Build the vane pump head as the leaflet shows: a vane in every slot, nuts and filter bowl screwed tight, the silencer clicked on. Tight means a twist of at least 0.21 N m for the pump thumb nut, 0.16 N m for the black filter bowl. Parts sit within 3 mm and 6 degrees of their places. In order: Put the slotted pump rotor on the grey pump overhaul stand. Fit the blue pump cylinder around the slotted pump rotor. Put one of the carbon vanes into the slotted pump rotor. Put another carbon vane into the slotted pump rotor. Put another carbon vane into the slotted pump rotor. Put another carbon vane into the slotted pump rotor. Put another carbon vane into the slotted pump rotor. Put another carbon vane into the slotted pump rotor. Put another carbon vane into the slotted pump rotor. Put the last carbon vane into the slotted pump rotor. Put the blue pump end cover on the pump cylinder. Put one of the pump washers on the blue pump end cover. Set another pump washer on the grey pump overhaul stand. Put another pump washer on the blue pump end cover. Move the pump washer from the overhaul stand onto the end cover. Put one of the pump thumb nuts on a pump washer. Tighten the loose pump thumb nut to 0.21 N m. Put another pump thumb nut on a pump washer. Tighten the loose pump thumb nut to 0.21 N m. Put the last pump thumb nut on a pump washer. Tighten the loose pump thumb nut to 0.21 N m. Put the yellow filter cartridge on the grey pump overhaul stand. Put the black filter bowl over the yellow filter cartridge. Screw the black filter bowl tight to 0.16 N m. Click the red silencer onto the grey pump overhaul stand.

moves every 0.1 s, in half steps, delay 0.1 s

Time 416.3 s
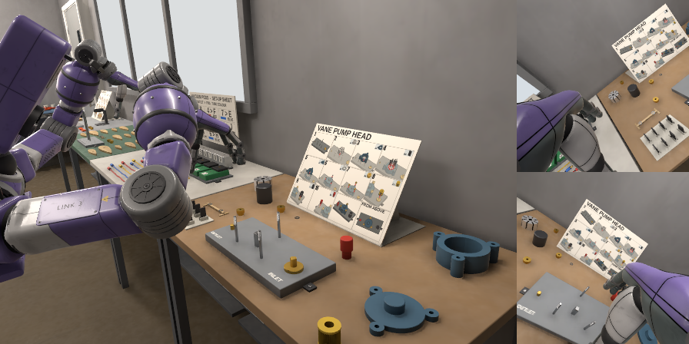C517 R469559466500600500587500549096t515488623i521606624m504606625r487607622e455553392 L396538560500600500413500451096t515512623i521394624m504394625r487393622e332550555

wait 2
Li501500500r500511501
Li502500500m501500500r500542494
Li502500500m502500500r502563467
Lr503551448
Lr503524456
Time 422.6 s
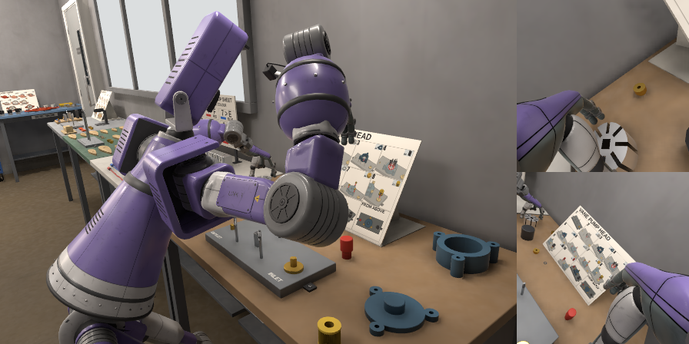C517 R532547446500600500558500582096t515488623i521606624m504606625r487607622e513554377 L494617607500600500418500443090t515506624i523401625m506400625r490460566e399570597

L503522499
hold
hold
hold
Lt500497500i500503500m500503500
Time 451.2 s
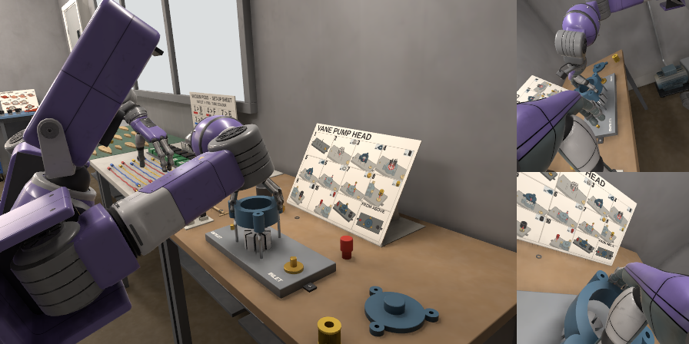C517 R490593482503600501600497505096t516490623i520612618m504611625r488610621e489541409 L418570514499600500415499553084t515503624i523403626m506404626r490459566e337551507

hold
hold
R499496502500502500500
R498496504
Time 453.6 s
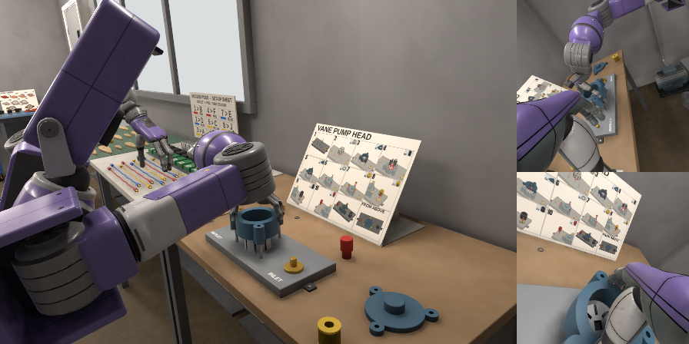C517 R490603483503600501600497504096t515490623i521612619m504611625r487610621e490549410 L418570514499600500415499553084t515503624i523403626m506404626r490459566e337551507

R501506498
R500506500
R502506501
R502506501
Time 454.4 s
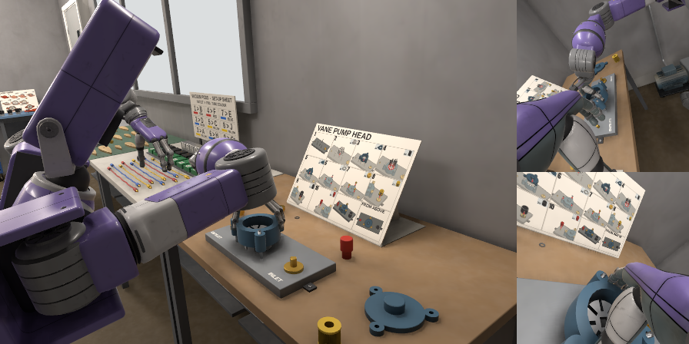C517 R490608483502600502600498504096t515490623i521611619m504611625r487609621e490552411 L418570514499600500415499553084t515503624i523403626m506404626r490459566e337551507

R500508500e502518501
R498508499e502520501
R498508499e503520499
R499508497e500510500
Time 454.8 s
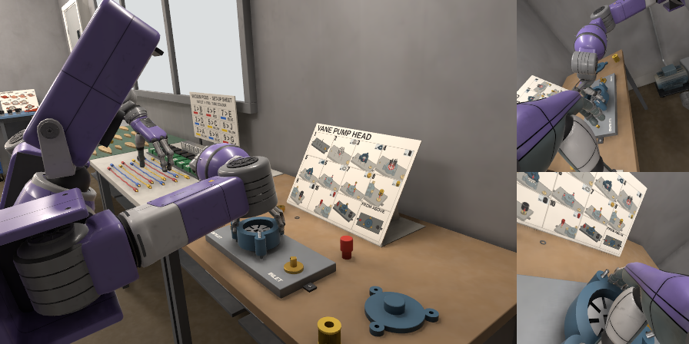C517 R490611483502600502600497504096t515490623i521611619m504611625r487609621e491556411 L418570514499600500415499553084t515503624i523403626m506404626r490459566e337551507

R500506500
R500506500
R500508500
R500504500
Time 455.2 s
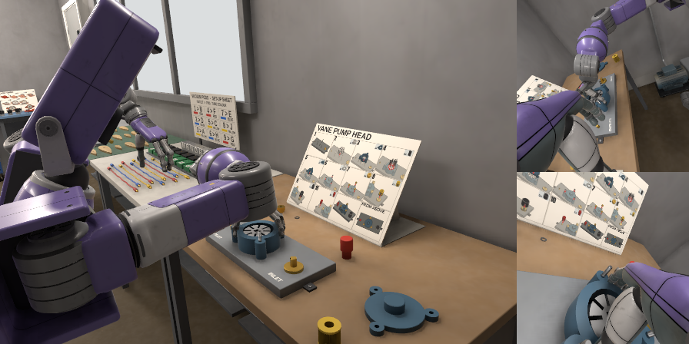C517 R490613483503600501600497504096t515490623i521611619m504611625r487609621e491558411 L418571514499600500415499553084t515503624i523403626m506404626r490459566e336550506

R498500499
R498500499
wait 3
Lt500502500i499498500m500508499
Lt500505500i496495500m499529490
Lt500507499i493493498m499547468
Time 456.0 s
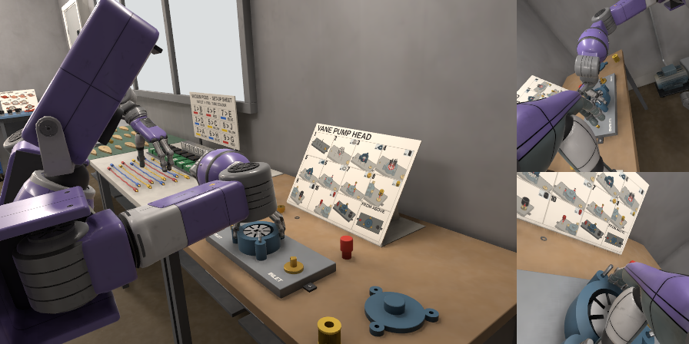C517 R490613483503600501600497504096t515490623i521612619m504611625r487610621e491558411 L418570514499600500415499553083t515504624i523402626m506409625r490459566e336550506

Lt500507499i493494498m500541455
hold
Lm501506484
Ri499499500r502485504 Lm501502493
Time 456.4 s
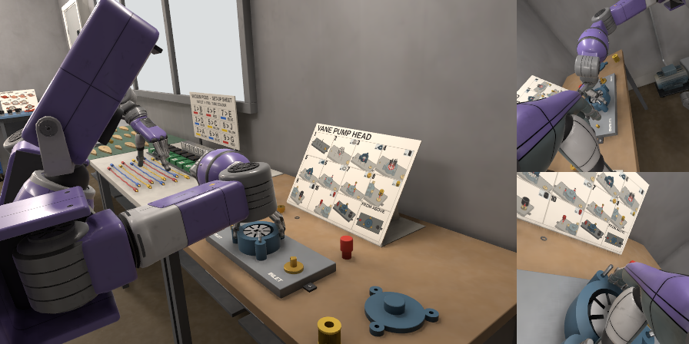C517 R490613483503600501600497504096t515490623i521612619m504611625r487610621e491558411 L418570514499600500415499553071t515512623i515396624m506456580r490459566e336550506

Lm501500495
R500496500 Lm500500496
hold
hold
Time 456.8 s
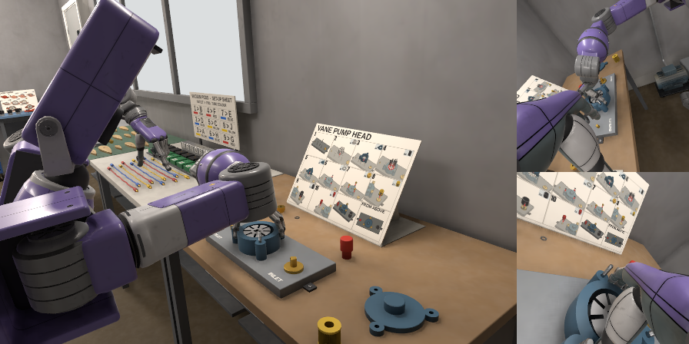C517 R490613483503600501600497504096t515490623i520611619m504611625r487610621e490558411 L418570514499600500415499553071t515512623i515396624m506456575r490459566e336550506

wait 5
R500500500t495516502i500499501m501478503r501489503 Lt500499500i500502500
Rt498506501i500499500m501491502r500494502 Lt500493501i500507501
Rt500499500i500500499m500501500r500501500 Lt500488501i500512501
Ri500501499m500501499r500501499 Lt500485501i500508500
Rt500499500i500503498m500502498r500502499 Lt500487500
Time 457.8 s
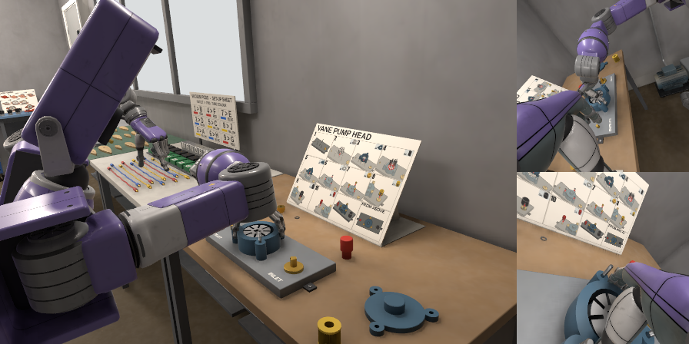C517 R490613483503600501600497504096t515487622i520611618m504613625r487611621e491558411 L418570514499600500415499553056t515503624i515408627m506456575r490459566e336550506

Rt500499500i500504498m500502498r500502498 Lt500488500i500506499
Rt500497499i500506496m500504497r500504497 Lt500487500i500509499
Rt500490495i500512493m500507495r500507494 Lt500488500i500510499
Rt500483489i500512492m500510491r501510493 Lt500490500i500511500
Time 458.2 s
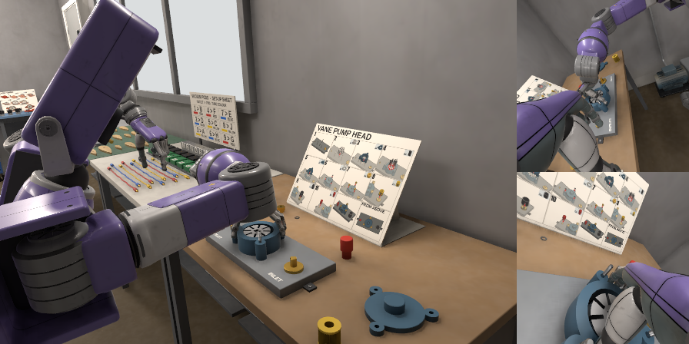C517 R490613483503600501600497504096t515485622i520617615m504616622r487614618e490558411 L418570514500600500415499553035t515487624i515417625m506456575r490459566e336550506

Rt500484489i501509494m500509492r501507494 Lt500496500i500509500
Rt499491493i501505496m500505494r500507494 Lt500495499i500508499m500500499
Rt500498498m500502498 Lt500502500i500501500m501500500
Lt500497500i500503500m501500500
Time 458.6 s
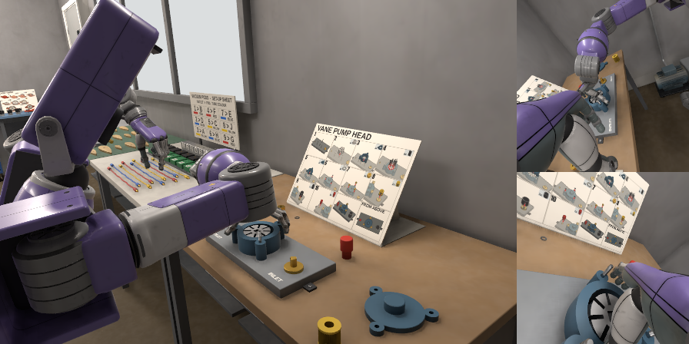C517 R490613483503600501600497504096t515468611i521629607m504626613r488624610e491558411 L418570514499600500415499553022t515479624i515427625m506457574r490459566e336550506

Ri500501500 Lt501493499i501507499m500500499
Lt502477494i503522494m499500497r500500497
Lt500499500i500500501m499500500r500501500
Ri500499501m500499500 Lt500495499i500504500m500500501r500501500
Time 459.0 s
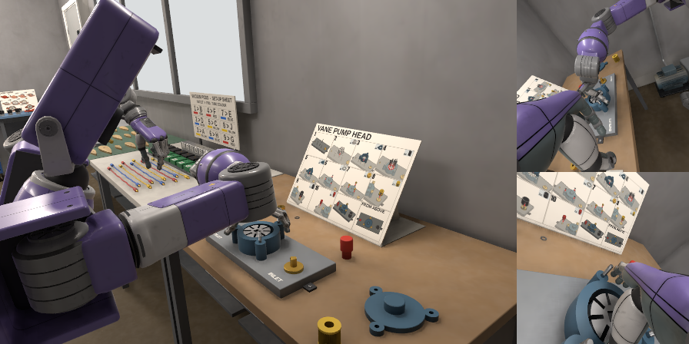C517 R490613483503600501600497504096t515468611i521630607m504626613r487626609e491558411 L418570514499600500415499553003t516466621i517441622m506457572r490459564e336550506

R500486500i500498502 L508512507500488500500t499511503i498489503m500500502r500500502
R497470501i500496503 L517526516500474500500
R500452496500496500500i500496504 L519536521500466500500
R502440484499492502500 L518538525500464500500
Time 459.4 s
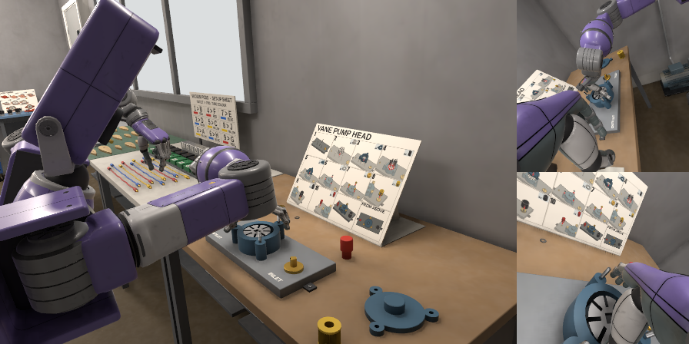C517 R490609483503600501600497504096t515468611i521627609m504625613r487626609e491554410 L421574516499600500409499542016t515475624i516431625m506457574r490460566e335549505

R505430457499486502500e526442452 L516538524501462498500
R507430431500482500500e536432428 L519538523501462498500
R509434411500478500500 L519540521501462498500
R510440402497478501500e541452396 L522542520501464498500
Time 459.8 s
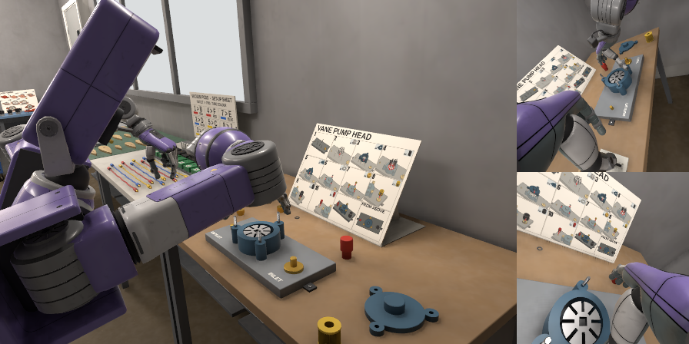C517 R491595472503600502599497515096t516468611i521625612m504625613r487626609e498543396 L424582521499600500401499516018t515476624i515430625m506457574r490460566e333547503

R508448397497478501500e528444390 L522540520502464501500
R506452396497478501500 L521540522502462501500
R506454395497478503500 L521542524500462500500
R512454397497478503500 L519542523501462498500
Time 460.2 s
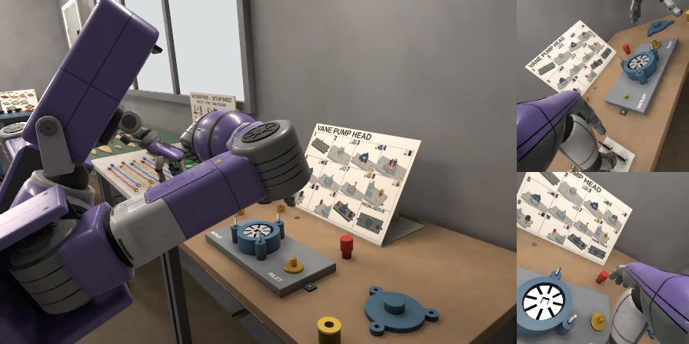C517 R492584451502600502595497531096t516468611i521625612m504625613r487626609e503534372 L429591526499600500401499489018t515476624i515430625m506457574r490460566e335546504

R515456396497478501500 L518542520501462498500
R514458393497478501500 L517544518502464501500
R509456393499478502500 L515546515502464501500
R508456397499478502500 L514546512500464500500
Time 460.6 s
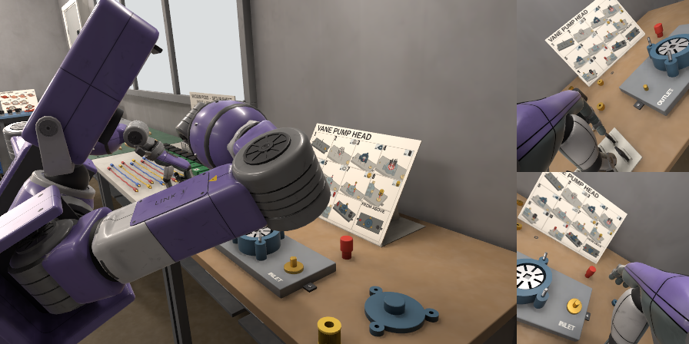C517 R495575429501600501589498546096t516468611i521625612m504625613r487626609e503535345 L433600530499600500407499463018t515476624i515430625m506457574r490460566e338546507

R507454393497478501500 L510546508501468498500
R506454390497478501500 L504544502501476498500
R506452395497478501500 L500528500502486501500
R511454401497478501500 L501510498502494501500
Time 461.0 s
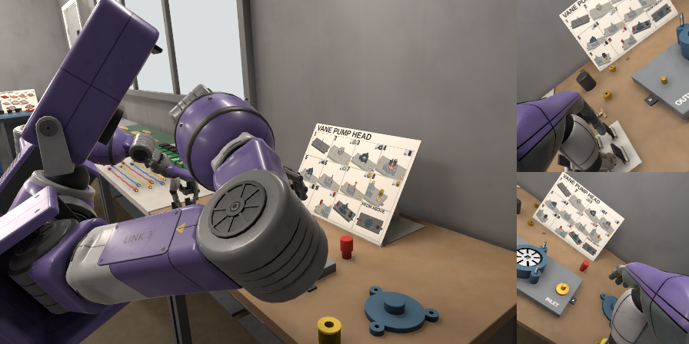C517 R496565407501600501580498559096t516468611i521625612m504625613r487626609e494541319 L434610531500600500417500445018t515476624i515430625m506457574r490460566e340548509

R512454403499478502500 L500502500
R507456403499478502500
R505456405497478501500
R505456403497478501500
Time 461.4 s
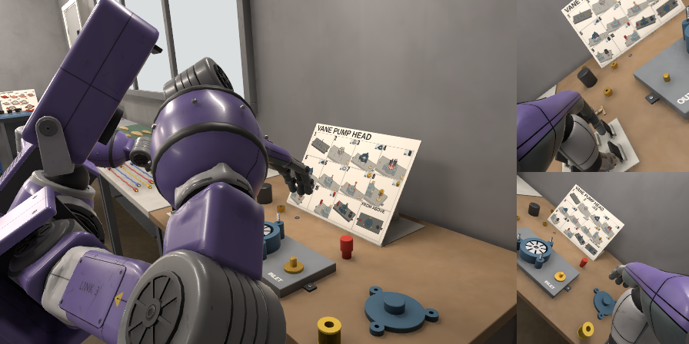C517 R497556386501600501570499572096t516468611i521625612m504625613r487626609e482549303 L434610531500600500417500444018t515476624i515430625m506457574r490460566e340548509

R507460414497480501500
R506464427497484501500
R504476454497490501500
R501490481
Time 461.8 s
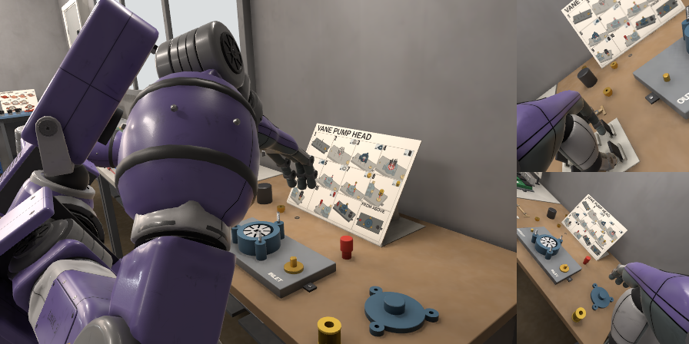C517 R498547369500600500559500580096t516468611i521625612m504625613r487626609e476552298 L434610531500600500417500444018t515476624i515430625m506457574r490460566e340548509

hold
hold
L501514503
L502526505498500499500
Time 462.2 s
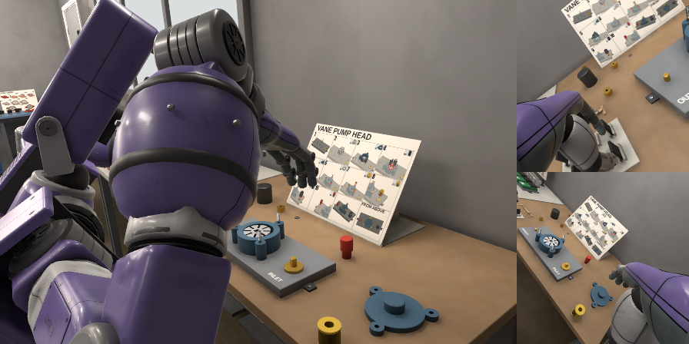C517 R498547368500600499559500581096t516468611i521625612m504625613r487626609e476552298 L434610531500600500417500444018t515476624i515430625m506457574r490460566e340548509

L503528503
L502520501
L500512500
hold
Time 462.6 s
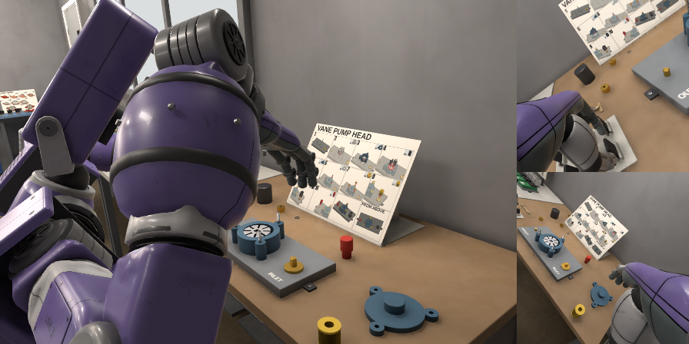C517 R499547368500600499559501581096t516468611i521625612m504625613r487626609e476552298 L435615532500600499417500444018t515476624i515430625m506457574r490460566e341549510

hold
hold
Lt500495500i500505500
hold
Lt500495500i500505500
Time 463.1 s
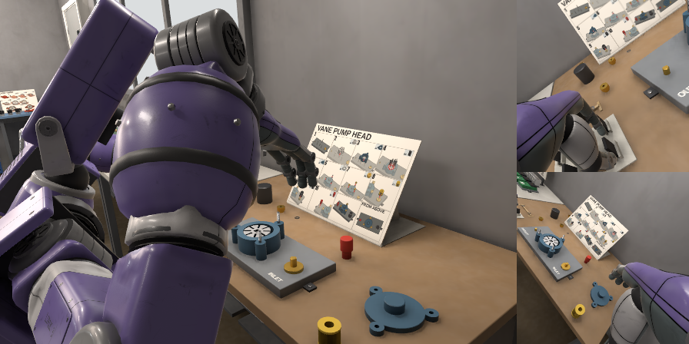C517 R499547368500600499559501581096t516468611i521625612m504625613r487626609e476552298 L435616532500600500417500444013t515473624i516433625m506457574r490460566e341549510

Lt500496500i500505500
Lt500496500i500505500
Lt500496500i500505500
Lt499500500i500502500
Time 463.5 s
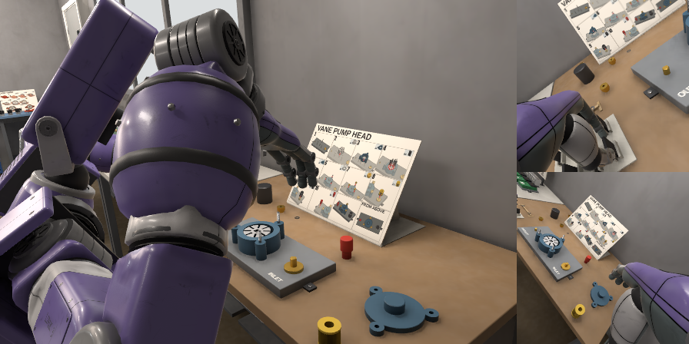C517 R499547368500600499559501581096t516468611i521625612m504625613r487626609e476552298 L435616532500600500417500444007t515469625i516438626m506457574r490460566e341549510

Lt500495498i501506498m500500499r500500499
Lt501489496i502511496m500500497r500500497
Lt502485495i502514495
Li502512496m500500497r500500497
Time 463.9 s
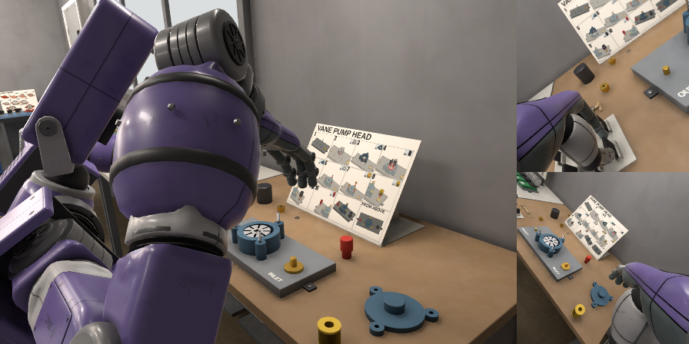C517 R499547368500600499559501581096t516468611i521625612m504625613r487626609e476552298 L435616532500600500417500444005t515468624i516440625m506456572r490460564e341549510

Lm500500497r500500497
L500490500i502513496m500500497
L500474500m500500497r500500497
L509458495
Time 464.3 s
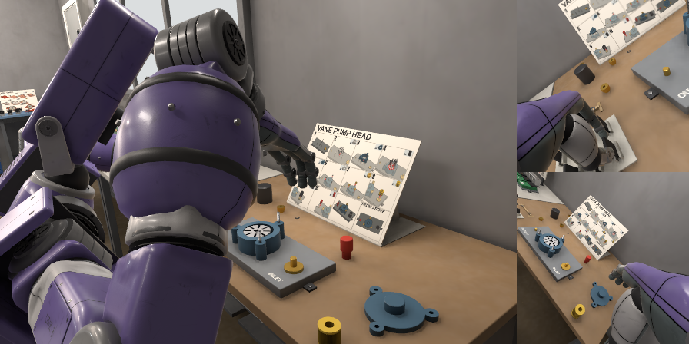C517 R499547368500600499559501581096t516468611i521625612m504625613r487626609e476552298 L434613532500600499417500444005t515468624i516439625m506456568r490459560e341549509

L527448481m500500497r500499497
L548452461
L567464441m500500497r500499498
L582472432
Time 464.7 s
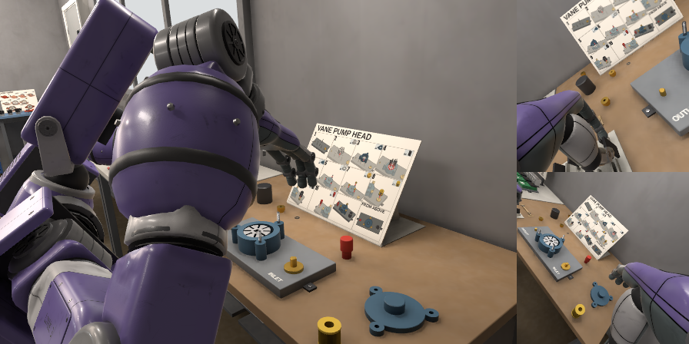C517 R498547368500600499559501581096t516468611i521625612m504625613r487626609e476552298 L443604525500600500417500444005t515468624i516439625m506456565r490458557e347556514

L587480430m500499498r500499498e614596544
L588486432e624584534
L592488430
L592490428
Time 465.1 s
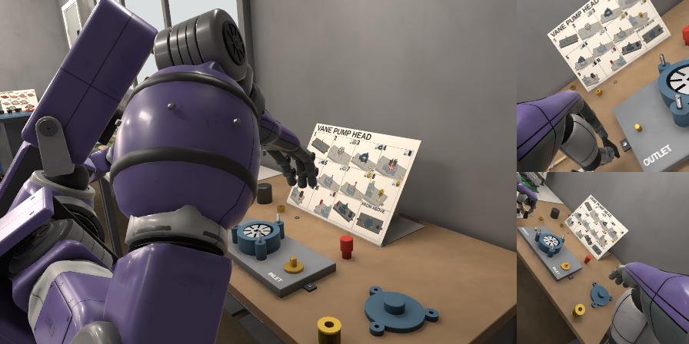C517 R498547368500600499559501581096t516468611i521625612m504625613r487626609e476552298 L462600510500600499417500444006t515468624i516439625m506455563r490458556e373574521

L589492426
L589490426
L587484430
L584482433e616498470
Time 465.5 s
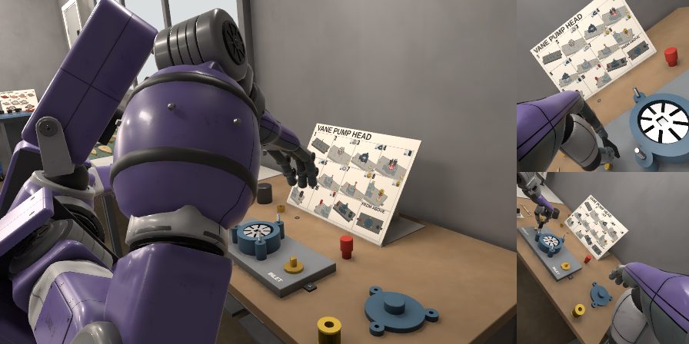C517 R499547368500600499559501581096t516468611i521625612m504625613r487626609e476552298 L481598495500600499417499444006t515468624i516439625m506455563r490457556e402581518

L583486435
L568498446
L547514463
L525516482
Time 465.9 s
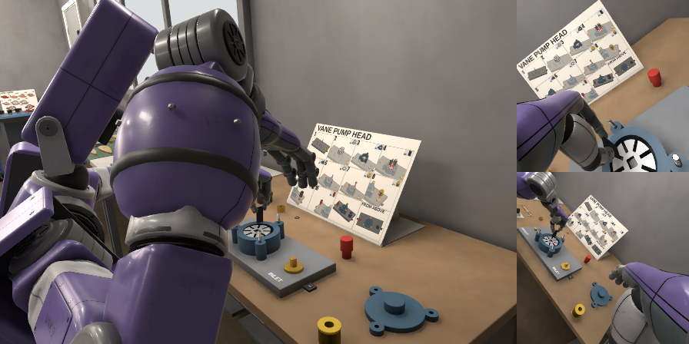C517 R499547368500600499559501581096t516468611i521625612m504625613r487626609e476552298 L495597484500600500417499444006t515468624i516439625m506455563r490457556e420580511

L509510493
hold
hold
hold
L499502502503498499500t503487496m500500499r500499500
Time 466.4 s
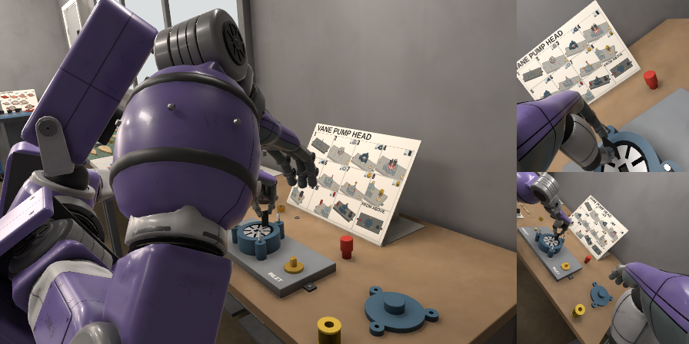C517 R499547368500600499559501581096t516468611i521625612m504625613r487626609e476552298 L496598483500600500417500444006t515468624i516439625m506455563r490457556e421581511

L497502503506494496500
L497506503507492494500
L497510503
L497510501
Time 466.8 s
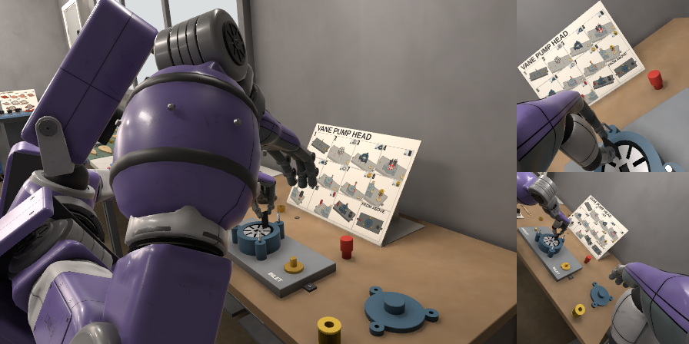C517 R499547368500600499559501581096t516468611i521625612m504625613r487626609e476552298 L496599483503600503420504440006t517468624i516439625m506455562r490457556e420582511

L500508500t500487496
L500508500
L500510500
L499510502
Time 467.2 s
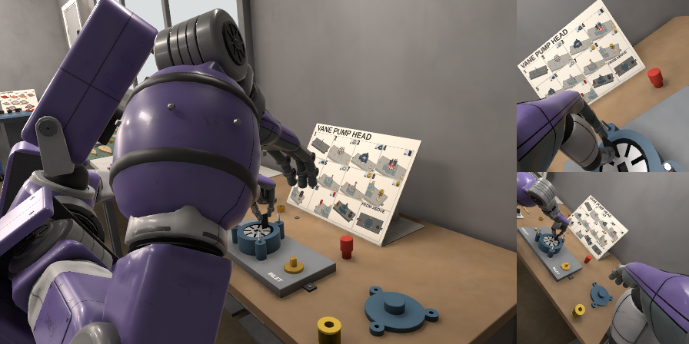C517 R499547368500600499559501581096t516468611i521625612m504625613r487626609e476552298 L496601483503600503420504441006t516468624i516439625m506455562r490457556e419583511

L499510502
L499510502
L500510500
L498508499
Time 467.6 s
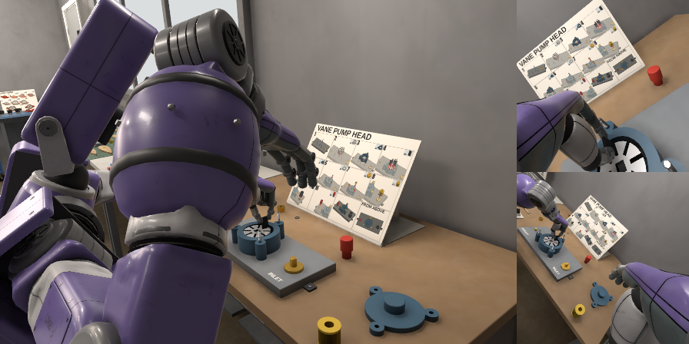C517 R499547368500600499559501581096t516468611i521625612m504625613r487626609e476552298 L496603484503600503420504441006t516468624i516439625m506455562r490457556e419584511

L498508499
L500510500
L500512500
L500512500
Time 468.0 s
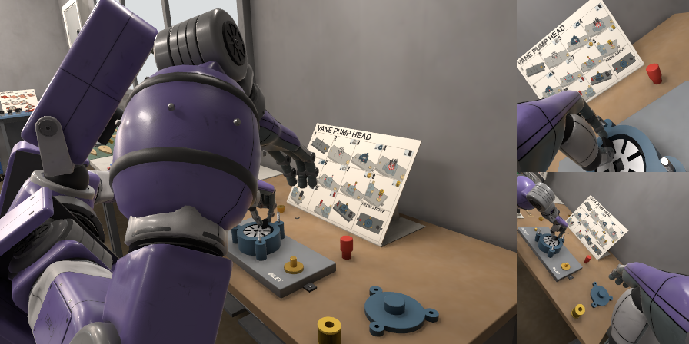C517 R499547368500600499559501581096t516468611i521625612m504625613r487626609e476552298 L495605484503600503420504441006t516468624i516439625m506455562r490457556e418585511

L502512501
L501508503
L499504502
Lt502488497
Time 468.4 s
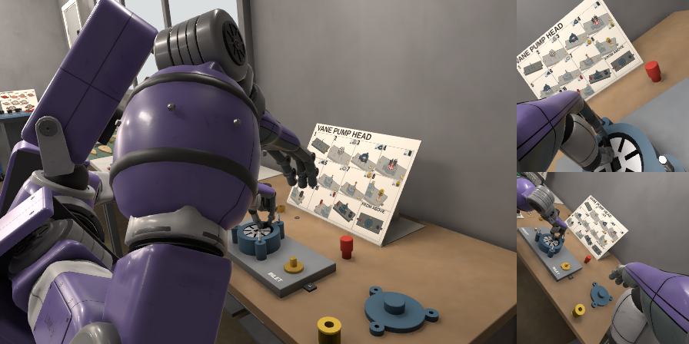C517 R499547368500600499559501581096t516468611i521625612m504625613r487626609e476552298 L496607484503600503420504441006t516468624i516439625m506455562r490457556e418586511

hold
hold
Lt501494498i501507498
Lt499500500i500499500
Lt500501500
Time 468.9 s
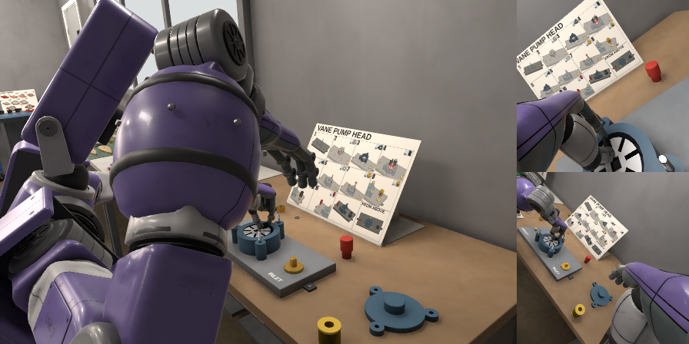C517 R499547368500600499559501581096t516468611i521625612m504625613r487626609e476552298 L495607484503600503420504441008t516469624i516438626m506455562r490457556e418586511

Lt500501500i500498500
Lt500502500i500498500
Lt500503500i500497500
Lt499507500i499494500m500501504r500502504
Lt499504500m500501506r500503506
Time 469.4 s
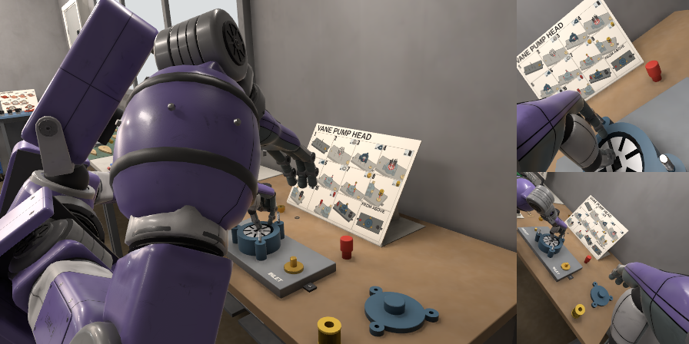C517 R499547368500600499559501581096t516468611i521625612m504625613r487626609e476552298 L495607484503600503420504440013t516473624i516434626m506456563r490457556e417586511

Lm500500507r500503507
Lm500500504r500501506
L500490500m500500502r500500504
L495470502m500500502r500500503
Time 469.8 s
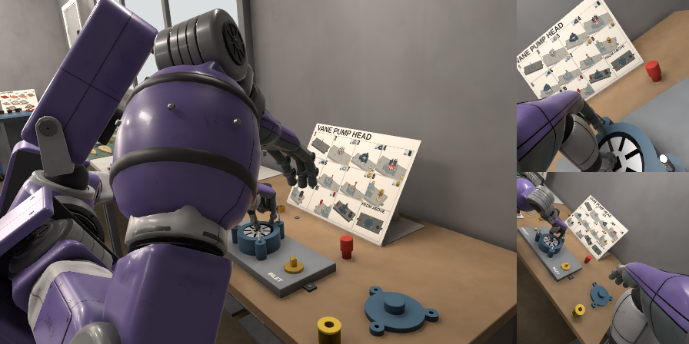C517 R499547368500600499559501581096t516468611i521625612m504625613r487626609e476552298 L495606484503600503420504440017t515475624i515431626m506456570r490460564e418586511

L481456514m500500502e489474515
L460454533m500500502e463470528
L440460551499502502500m500500502
L424470559m500500502
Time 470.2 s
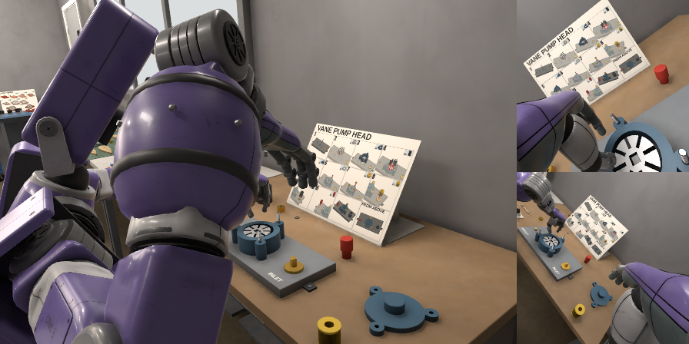C517 R499547368500600499559500581096t516468611i521625612m504625613r487626609e476552298 L488597490503600503419504441017t515475624i515431626m506456572r490460566e411580516

L416484567m500500502
L416494574497502501500
L417500576
L414500573
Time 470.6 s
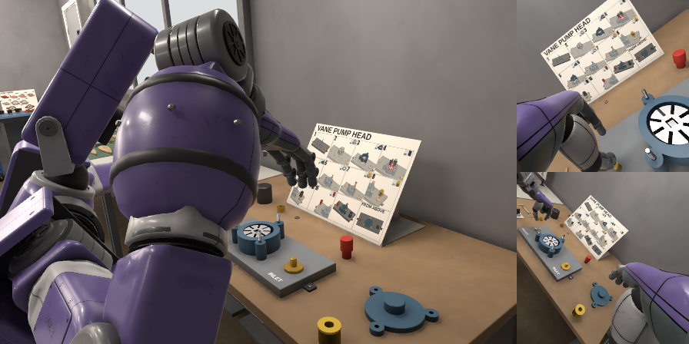C517 R499547368500600499559501581096t516468611i521625612m504625613r487626609e476552298 L470595505502600502419503442017t515475624i515431626m506457574r490460566e386577521

L413500570499500502500
L412500572
L414500573499502502500
L412500576499502502500
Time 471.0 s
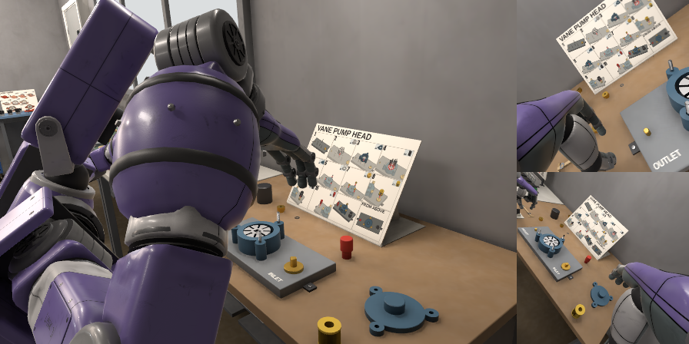C517 R499547368500600499559501581096t516468611i521625612m504625613r487626609e476552298 L452595520501600502418502443017t515475624i515431626m506457574r490460566e358565519

L415506575e397412451
L418514574497500501500
L426526569497500501500
L442544558
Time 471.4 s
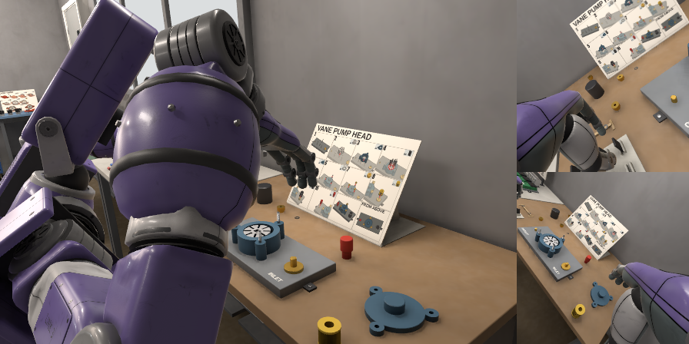C517 R498547368500600499559501581096t516468611i521625612m504625613r487626609e476552298 L435598536500600500418500443017t515475624i515431626m506457574r490460566e340549509

L463556539
L479558519499502502500
L491544505
L498522499500500500500
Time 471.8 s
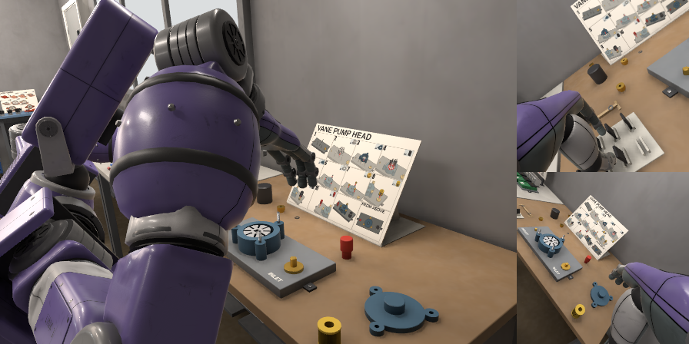C517 R499547368500600499559501581096t516468611i521625612m504625613r487626609e476552298 L429609541499600500417499444017t515475624i515431626m506457574r490460566e338547507

hold
hold
hold
L496514498
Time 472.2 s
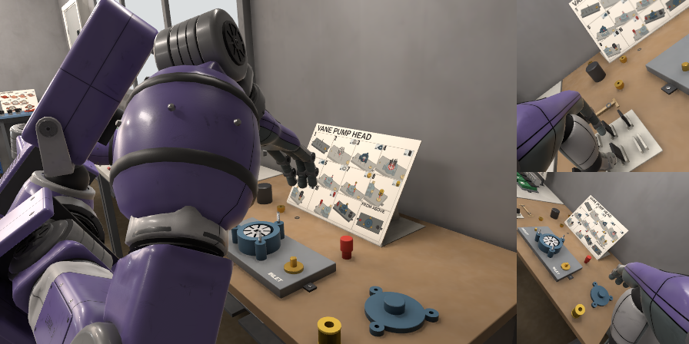C517 R499547368500600499559501581096t516468611i521625612m504625613r487626609e476552298 L429610541500600500417500444017t515475624i515431626m506457574r490460566e338547507

L495526496
L495530496
L499522497
L501512498
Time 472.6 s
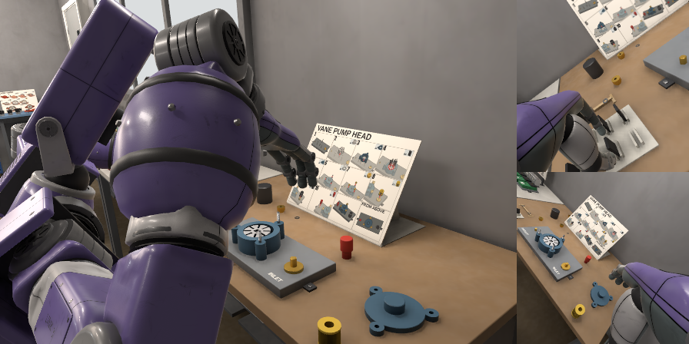C517 R499547368500600499559501581096t516468611i521625612m504625613r487626609e476552298 L428615540500600500417500444017t515475624i515431626m506457574r490460566e338547507

L501504498
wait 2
Lt500498500i500504500
Lt500496500i500506500
Li500506500
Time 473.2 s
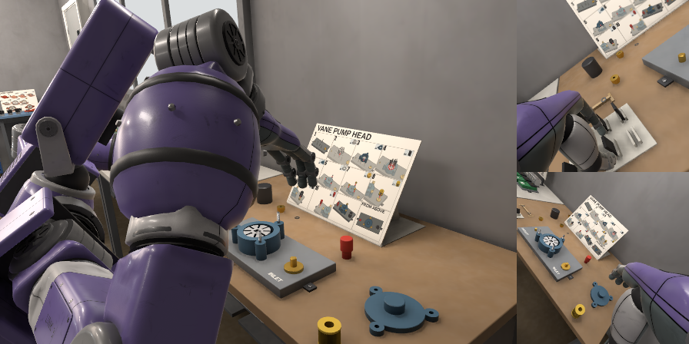C517 R499547368500600499559501581096t516468611i521625612m504625613r487626609e476552298 L428616540500600500417500444015t515474624i515432626m506457574r490460566e338547507

Lt500496500i500506499
Lt499497500i500506500
Lt500497500i501505500
Lt500499500i500502500
